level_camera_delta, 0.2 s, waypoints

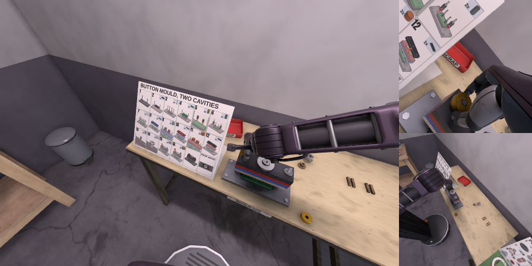R 157 412 298, 0 100 0, 18 0 98, 15, tips 13 21 104, 12 59 105, 5 38 53, -8 36 47, -18 35 43. Base. Camera 560, 0 72 69, 100 0 0

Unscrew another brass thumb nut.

R500501500500452500486t500512497i502484496m500500500r500499500l500499501 B500500500
